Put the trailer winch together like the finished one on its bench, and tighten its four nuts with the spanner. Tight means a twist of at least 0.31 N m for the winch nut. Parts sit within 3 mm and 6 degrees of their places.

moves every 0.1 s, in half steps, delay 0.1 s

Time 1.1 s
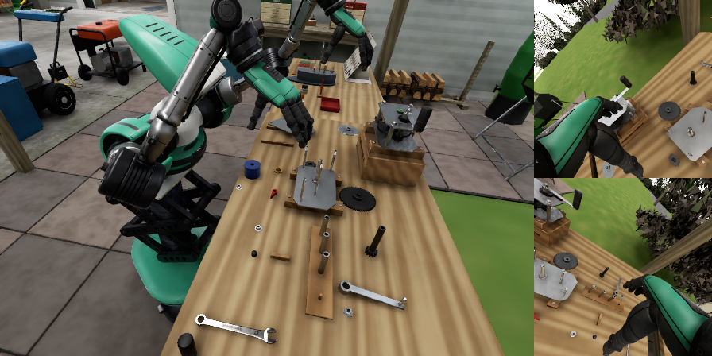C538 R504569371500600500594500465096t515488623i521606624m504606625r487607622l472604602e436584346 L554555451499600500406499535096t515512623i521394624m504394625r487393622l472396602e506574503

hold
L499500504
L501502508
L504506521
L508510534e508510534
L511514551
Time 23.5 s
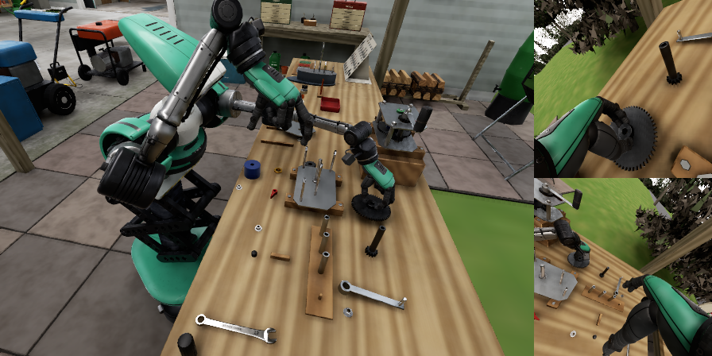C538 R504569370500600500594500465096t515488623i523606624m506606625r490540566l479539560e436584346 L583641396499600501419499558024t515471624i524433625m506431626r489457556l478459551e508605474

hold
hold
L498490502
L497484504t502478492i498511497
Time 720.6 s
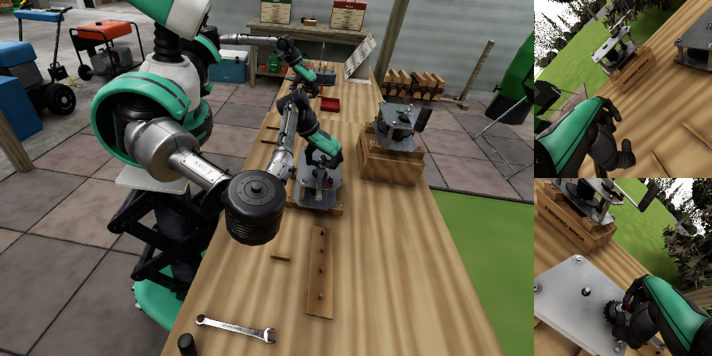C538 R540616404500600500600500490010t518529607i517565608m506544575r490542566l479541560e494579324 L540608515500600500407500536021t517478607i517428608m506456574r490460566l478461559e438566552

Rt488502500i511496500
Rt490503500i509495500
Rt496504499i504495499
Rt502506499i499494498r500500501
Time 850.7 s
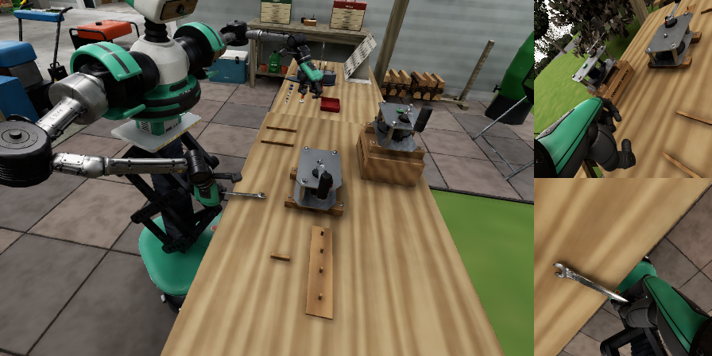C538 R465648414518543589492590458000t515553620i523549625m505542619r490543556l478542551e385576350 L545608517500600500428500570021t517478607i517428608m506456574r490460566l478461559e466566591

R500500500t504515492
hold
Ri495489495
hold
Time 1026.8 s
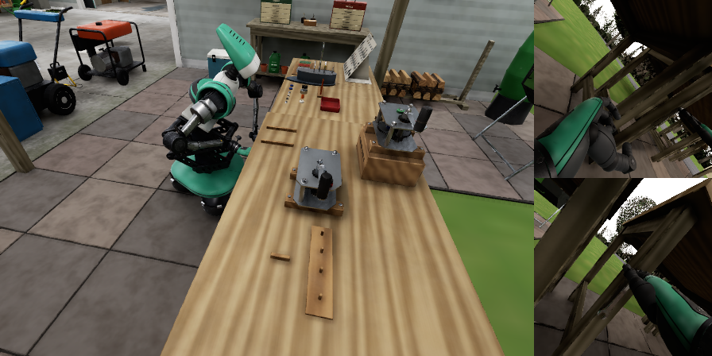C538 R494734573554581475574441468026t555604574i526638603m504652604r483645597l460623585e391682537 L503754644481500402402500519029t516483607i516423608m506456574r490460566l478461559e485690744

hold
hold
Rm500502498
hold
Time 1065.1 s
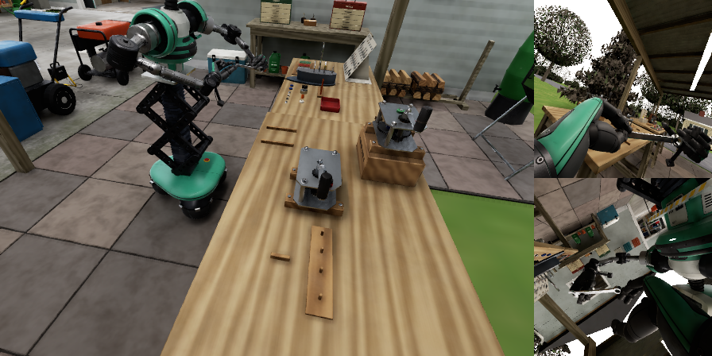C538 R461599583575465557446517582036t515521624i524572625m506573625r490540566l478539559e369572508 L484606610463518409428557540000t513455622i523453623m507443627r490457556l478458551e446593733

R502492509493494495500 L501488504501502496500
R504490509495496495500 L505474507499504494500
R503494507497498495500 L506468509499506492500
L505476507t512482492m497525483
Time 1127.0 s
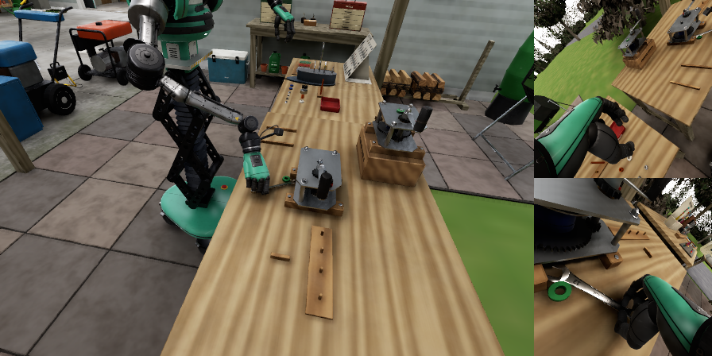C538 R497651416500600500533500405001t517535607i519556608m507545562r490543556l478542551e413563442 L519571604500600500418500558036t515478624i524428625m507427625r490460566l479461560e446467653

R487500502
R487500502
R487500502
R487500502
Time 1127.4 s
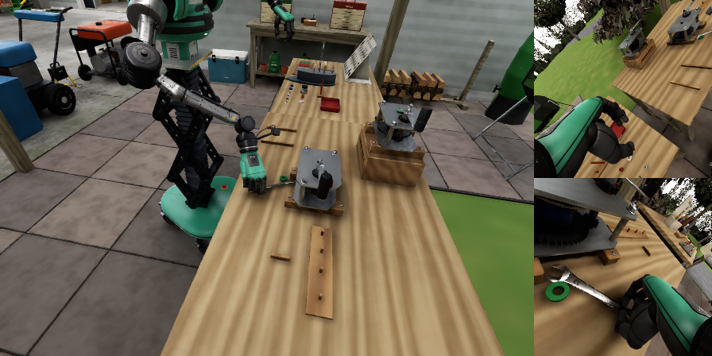C538 R495652416500600500533500406001t517535606i519556608m507545562r490543556l478542551e411562441 L519571604500600500418500558036t515478624i524428625m507427625r490460566l479461560e446467653

R487500504
R489500502
R489500502
hold
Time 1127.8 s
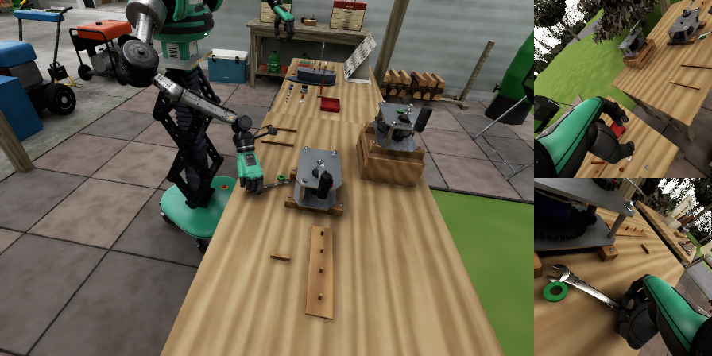C538 R492652417500600500533500406001t517535606i519556608m507545562r490543556l478542551e410561440 L519571604500600500418500558036t515478624i524428625m507427625r490460566l479461560e446467653

hold
hold
hold
R496500501
R491500502t501506497
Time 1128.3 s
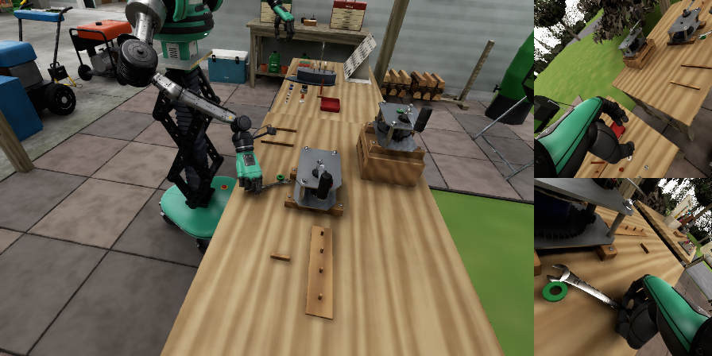C538 R491652417500600500533500405001t517535606i519556608m507545562r490543556l478542551e409560440 L519571604500600500418500558036t515478624i524428625m507427625r490460566l479461560e446467652

R487500502
R487500504
R487500504
R487500504
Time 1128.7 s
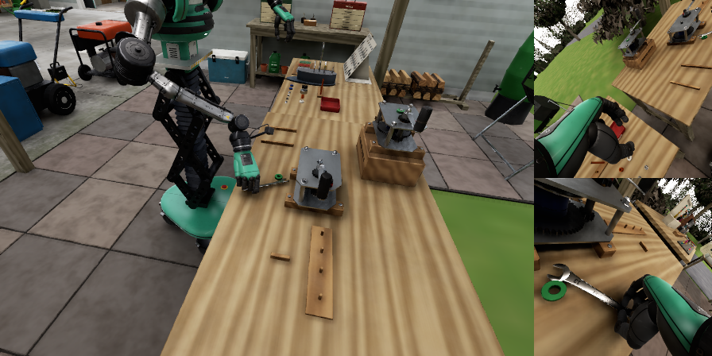C538 R489652418500600500533500406001t517535606i519556608m507545562r490543556l478542551e408559440 L519571604500600500418500558036t515478624i524428625m507427625r490460566l479461560e446467652

R489500502
R489498504
R489498504
R489498502
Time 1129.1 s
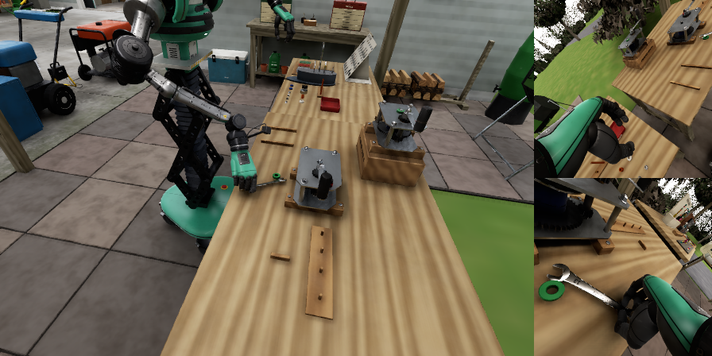C538 R487651418500600500533500405001t517535607i519556608m507545562r490543556l478542551e406557439 L519571604500600500418500558036t515478624i524428625m507427625r490460566l479461560e446467652

R492500499
R497500495
R498500489500502500500
R499498484500504500500
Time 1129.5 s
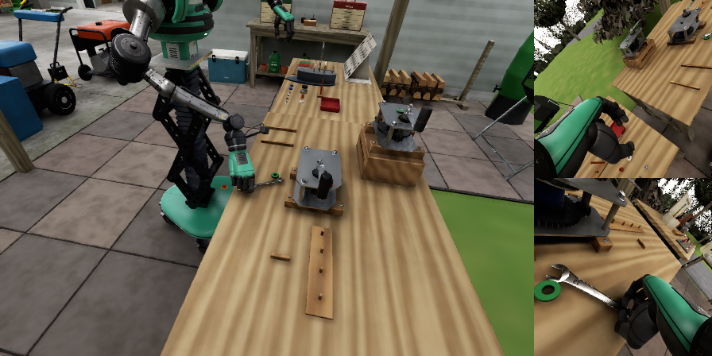C538 R486652418500600500533500405001t517535607i519556608m507545562r490543556l478542551e405557439 L519571604500600500418500558036t515478624i524428625m507427625r490460566l479461560e446467653

R498500477500506500500
R497500471500506500500
R496500469500502500500
R494500466500498500500
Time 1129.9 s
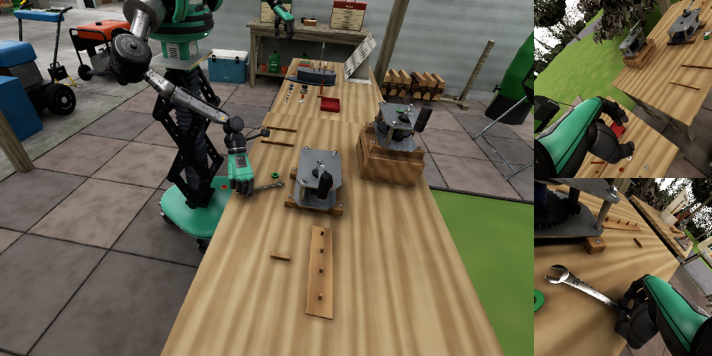C538 R485652412500600500529500404001t517535606i519556608m507545562r490543556l478542551e406557438 L519571604500600500418500558036t515478624i524428625m507427625r490460566l479461560e446467653

R494500468500494500500
R494500468500494500500
R496500469498494500500
R494500466498494500500
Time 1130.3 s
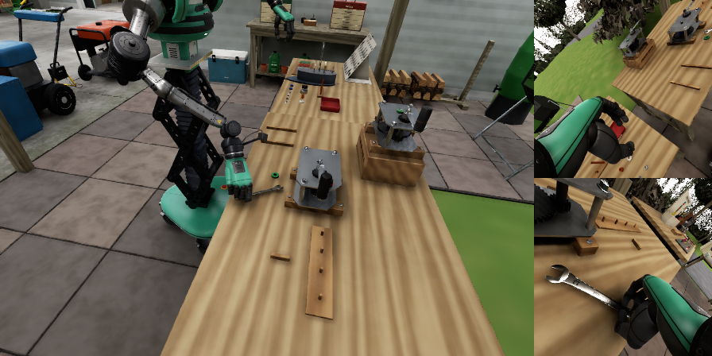C538 R484652406500600501533501405001t517535606i519556608m507545562r490543556l478542551e405555438 L519571604500600500418500558036t515478624i524428625m507427625r490460566l479461560e446467653

R494500468500494500500
R493498470500494500500
R496500475
R495502481500496500500t502506497i500496499
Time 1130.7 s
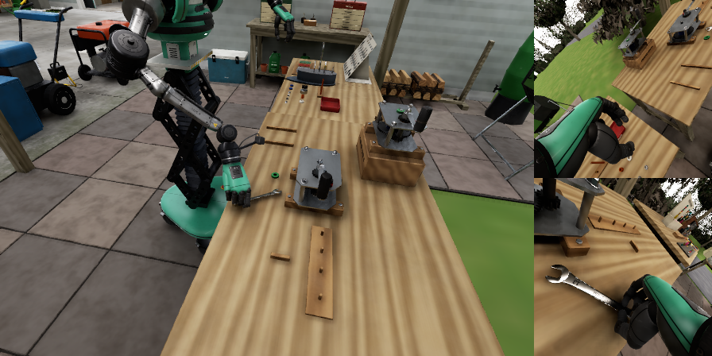C538 R483652400500600500537500407001t517535606i519556608m507545562r490543556l478542551e405554437 L519571604500600500418500558036t515478624i524428625m507427625r490460566l479461560e446467653

R498502489
R497504495
hold
hold
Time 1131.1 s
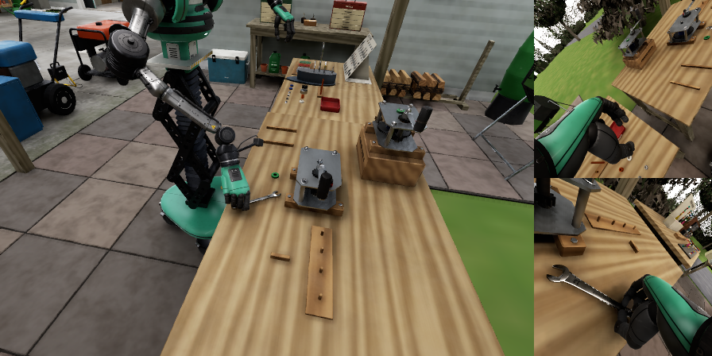C538 R482652398500600500538500407001t518535606i518557609m507545562r490543556l478542551e405554437 L519571604500600500418500558036t515478624i524428625m507427625r490460566l479461560e446467653

hold
R500502500t501503499i501497499
Rt500500501i500499500
Rt500499500i500501500
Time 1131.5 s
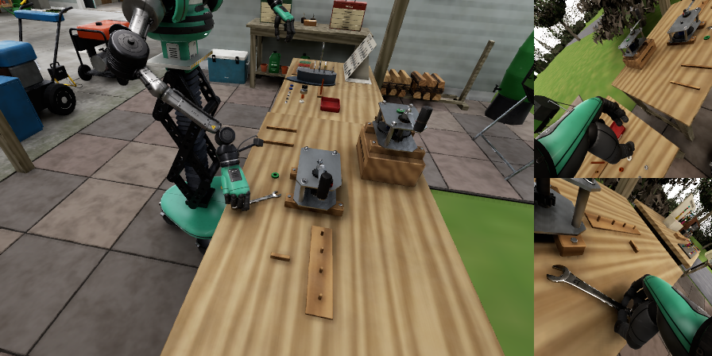C538 R482652398500600500538500407002t518534606i518557609m507545562r490543556l478542551e405554438 L519571604500600500418500558036t515478624i524428625m507427625r490460566l479461560e446467652

Rt500498500i500502500
Rt500497500i500503500
Rt500496501i499503500
Rt500493500i499510499m500499504r500498504l500499503
Rt500496500i499510499m500498507r500499504
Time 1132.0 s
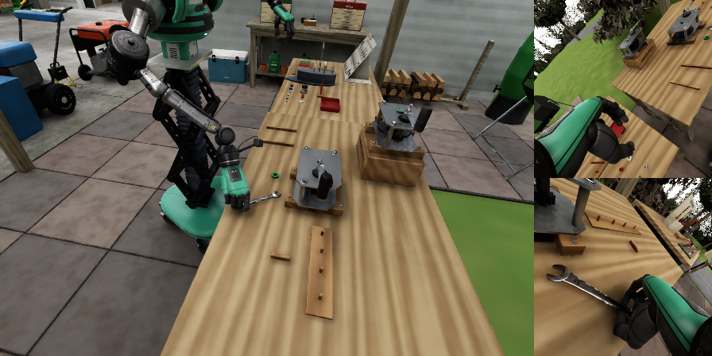C538 R482652398500600500538500407009t518529607i518562609m507545563r490542557l478542551e405555438 L519571604500600500418500558036t515478624i524428625m507427625r490460566l479461560e446467652

Ri499507499m500498507r500498507l501498506
Ri500500499m500500506l500499503
R500496500i500498500m500500505r500500503l500500503
R500490500r500500502l500500502
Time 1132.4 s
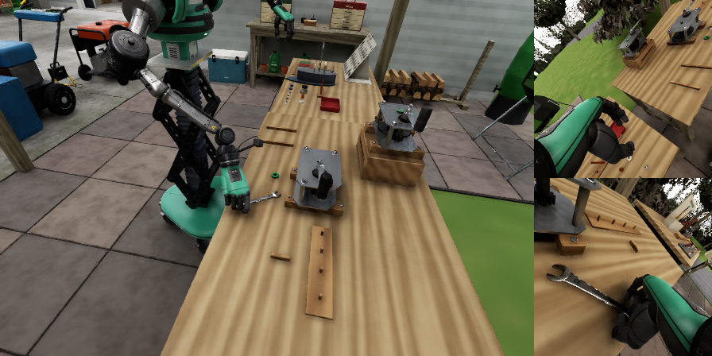C538 R482652398500600500538500407013t518527606i517567607m507543572r490541563l478540557e405554438 L519571604500600500418500558036t515478624i524428625m507427625r490460566l479461560e446467652

R500480500t500497500i500502500r500500502
R500468500
R500470500r500500502l500500501
R500484500
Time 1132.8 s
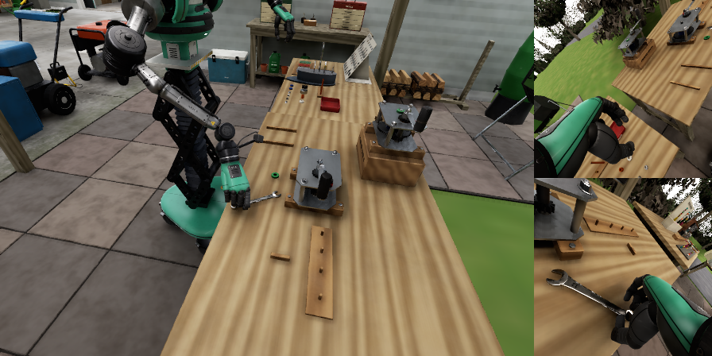C538 R482648398500600500538500407016t518525606i517569607m507543574r490541565l478540558e404552437 L519571604500600500418500558036t515478624i524428625m507427625r490460566l479461560e446467652

hold
Rl501499501
hold
R502498502500498500500t499499500i499501500
R505496505500496500500
R512492512500494500500t499497500i499502500
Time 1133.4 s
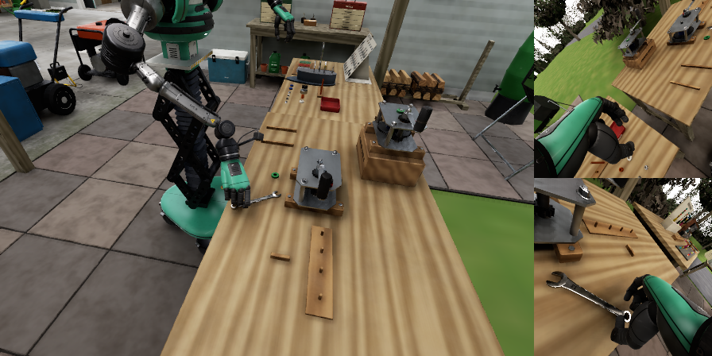C538 R482647398500600500538500408017t517524606i517569607m507543574r490541566l479539560e404550436 L519571604500600500418500558036t515478624i524428625m507427625r490460566l479461560e446467652

R519488518500490500500t500498500i500502500
R527484527500484500500t500496500i500504500
R536484537500478500500e507492497
R538486546500476500500
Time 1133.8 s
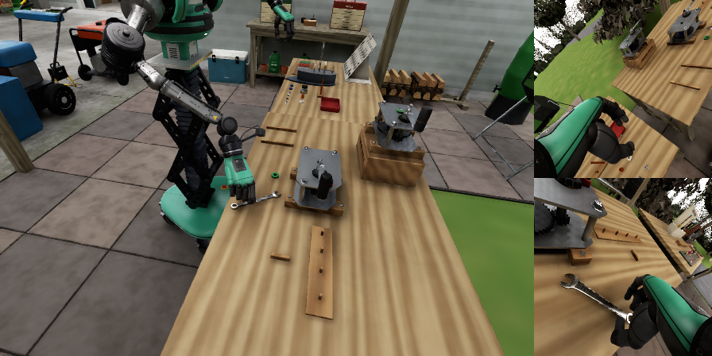C538 R486644402500600500545500411021t517522606i517572608m507543574r490541566l479539560e404550436 L519571604500600500418500558036t515478624i524428625m507427625r490460566l479461560e446467652

R542490550500476500500
R541496554500476500500t499499500i499501500
R541502554500476500500
R541504554500476500500t500499500
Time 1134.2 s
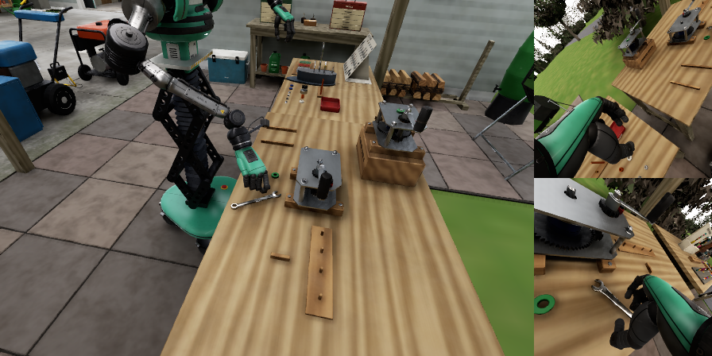C538 R495642413500600500561500421025t516519606i516575608m507543574r490541566l479539560e407552436 L519571604500600500418500558036t515478624i524428625m507427625r490460566l479461560e446467653

R540504556500476500500t500499500i500501500
R540504556500476498500t500499500
R541504554502478498500
R536502547502480500500t500499500
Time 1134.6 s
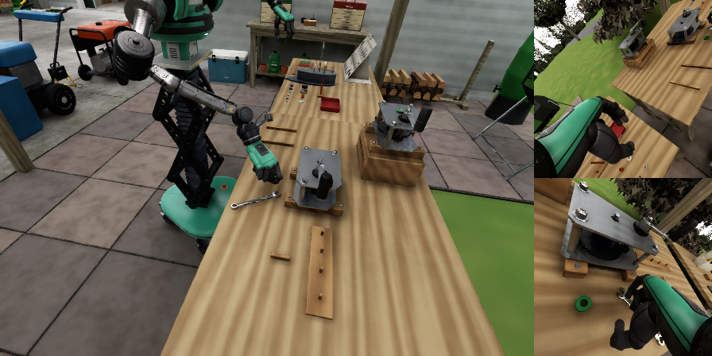C538 R503643423500600500572500431026t516518606i516576608m507543574r490541566l479539560e409555438 L519571604500600500418500558036t515478624i524428625m507427625r490460566l479461560e446467653

R532500538500484500500
R523500529500488500500
R513500519500492500500
R506500511
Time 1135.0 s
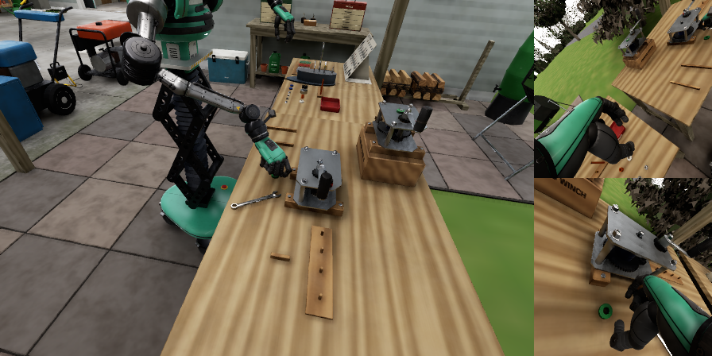C538 R509644431499600500580501440027t516518606i516576608m507543574r490541566l479539560e413559440 L519571604500600500418500558036t515478624i524428625m507427625r490460566l479461560e446467653

hold
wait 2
R500500500
R500502502
R501506506
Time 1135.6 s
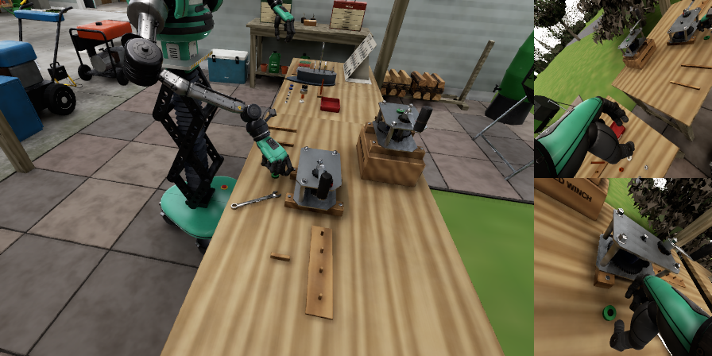C538 R510644433499600500581501441027t516517606i516576608m507543574r490541567l479539560e413559440 L519571604500600500418500558036t515478624i524428625m507427625r490460566l479461560e446467653

R501508508i500499500
R500512510t500501500
R498514510
R499518506
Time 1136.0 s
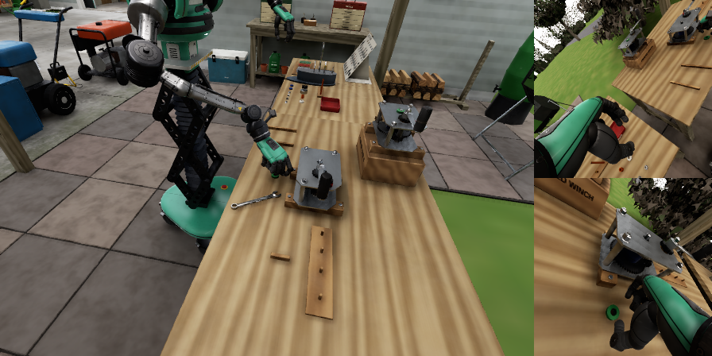C538 R510646434499600500581501441026t516518606i516575608m507543574r490541566l479539560e414560441 L519571604500600500418500558036t515478624i524428625m507427625r490460566l479461560e446467653

R500520502
R500518500
R500514502
R500508500
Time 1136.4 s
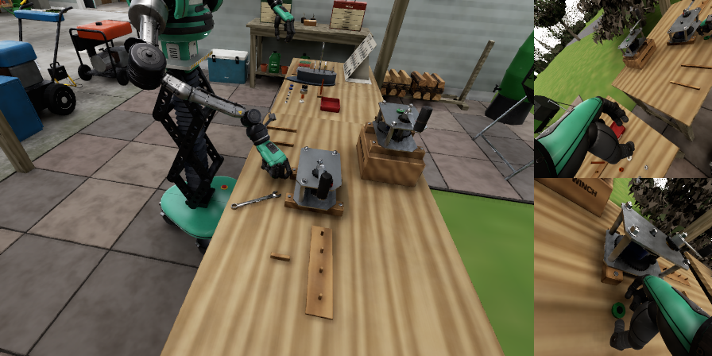C538 R510649435499600500581501441025t516518606i516575608m507543574r490541566l479539560e414563442 L519571604500600500418500558036t515478624i524428625m507427625r490460566l479461560e446467653

R500506500
hold
hold
hold
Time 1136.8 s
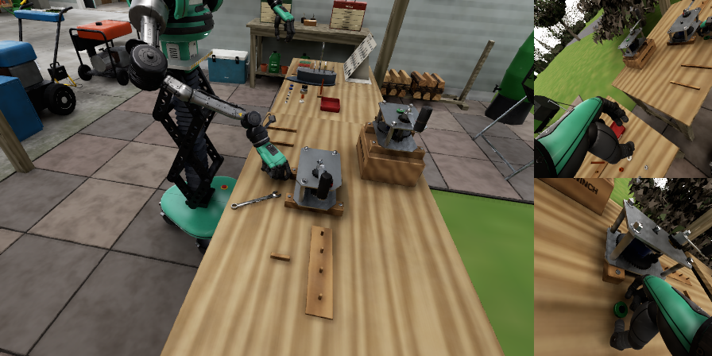C538 R510651435499600500581501441025t516518606i516575608m507543574r490541566l479539560e415563442 L519571604500600500418500558036t515478624i524428625m507427625r490460566l479461560e446467653

R500500500
R500502500
R500504500
R500506500
hold
R500502500
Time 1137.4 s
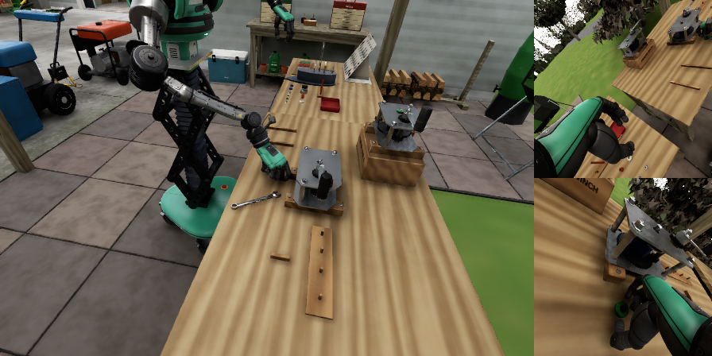C538 R510652435499600500581501441025t516518606i516575608m507543574r490541567l479539560e415564443 L519571604500600500418500558036t515478624i524428625m507427625r490460566l479461560e446467653

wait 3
Rt501505500i501495500
hold
Rt500504500i500495500
Ri500495500
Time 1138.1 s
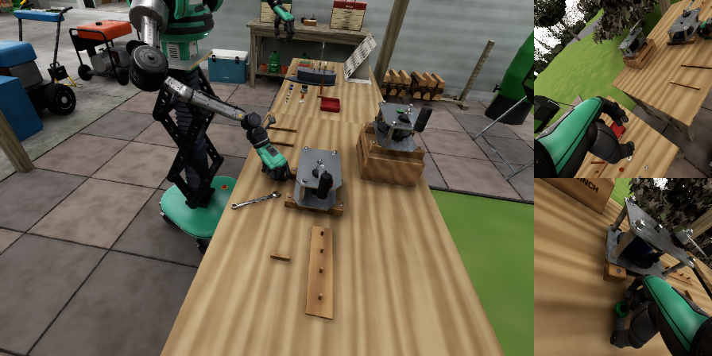C538 R510652435499600500581501441019t517523606i517570608m507543574r490541566l479539560e415564443 L519571604500600500418500558036t515478624i524428625m507427625r490460566l479461560e446467653

Ri501495500
Rt501503500i501495500
Rt501504500i501495500
Rt501503500i500498500
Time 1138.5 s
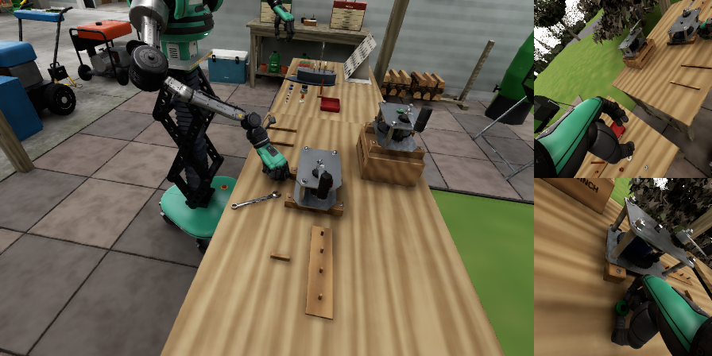C538 R510652435499600500581501441015t517524607i518565608m507543574r490541566l479539560e415564443 L519571604500600500418500558036t515478624i524428625m507427625r490460566l479461560e446467653

Rt500501499i500498499r500500499l500500499
Rt500503498i501496498m500500497r500500497l500500498
Rt500504498i501495497l501500497
Rt500505498i501494497m500500497r500500497
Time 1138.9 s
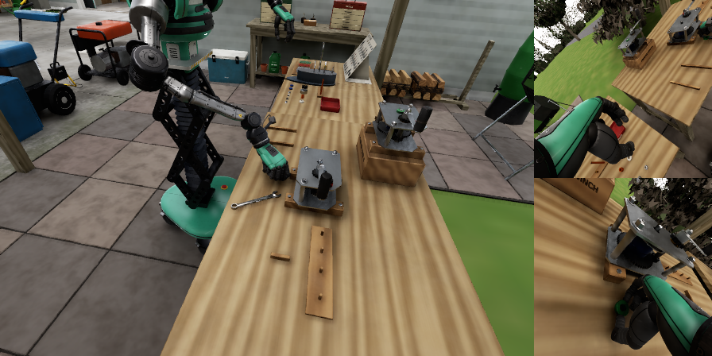C538 R510652435499600500581501441013t517526606i518564608m507543573r490541565l479539559e415564443 L519571604500600500418500558036t515478624i524428625m507427625r490460566l479461560e446467653

Ri501493498m500500497r500500497l501500497
Rm500500497r500500497
Rt500504499m500500497r500500497l500500498
Rm500500497r500500497l500500498
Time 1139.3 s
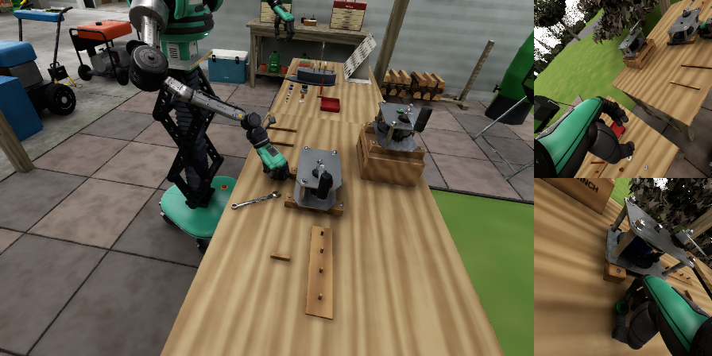C538 R510652435499600500581501441011t517528606i518565608m507543569r490540561l480539555e415564443 L519571604500600500418500558036t515478624i524428625m507427625r490460566l479461560e446467653

hold
Ri501493497m500500497r500501497l500501498
hold
R500498500
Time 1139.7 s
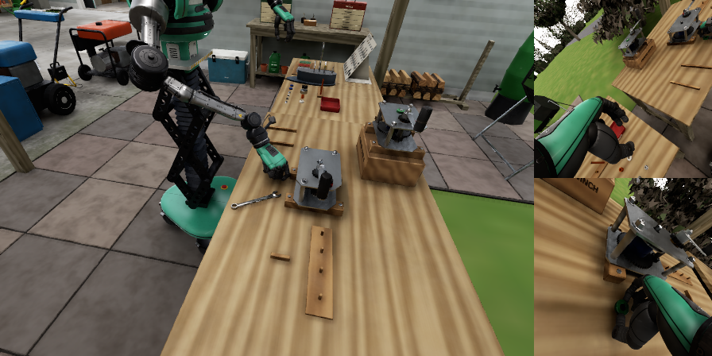C538 R510652435499600500581501441011t517528607i518565608m507543565r490540558l479539553e415564443 L519571604500600500418500558036t515478624i524428625m507427625r490460566l479461560e446467653

R500494500m500501499r500501499l500501499
R500484500
R498474500
R498464500m500501499r499501499l500501499
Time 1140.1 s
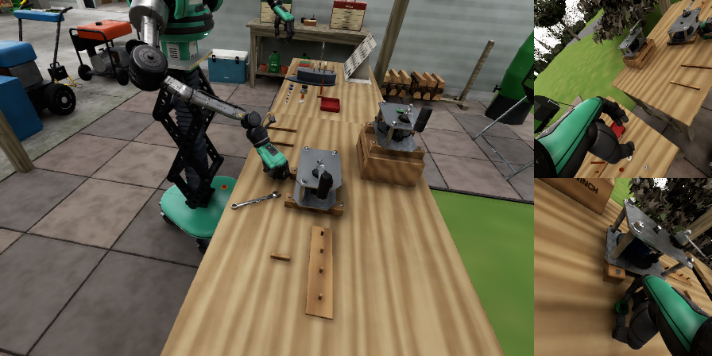C538 R510651435499600500581501441012t517528607i518565608m507544563r490542557l479541551e415563442 L519571604500600500418500558036t515478624i524428625m507427625r490460566l479461560e446467653

R496456497
R495452495500506500500
R490454488500514500500e491470484
R485462483500522500500
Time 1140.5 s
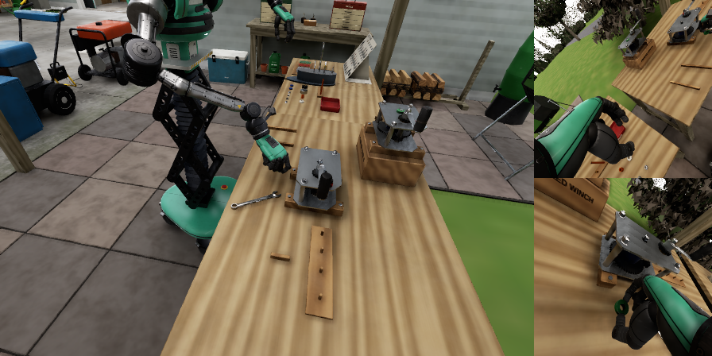C538 R509642435500600500580500440012t517528607i518564608m507545562r490542556l478542551e412559440 L519571604500600500418500558036t515478624i524428625m507427625r490460566l479461560e446467653

R482466476500526500500
R480468476500528500500
R480470474500528500500
R480470476502528500500
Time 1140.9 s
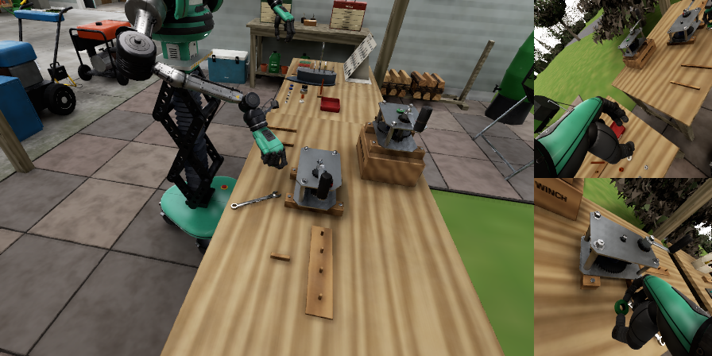C538 R505634430500600500567500426012t517528607i518564608m507545562r490542556l478542551e410553437 L519571604500600500418500558036t515478624i524428625m507427625r490460566l479461560e446468653

R478470474500530500500
R478470476500530500500
R478470476500528502500
R480470476500528502500
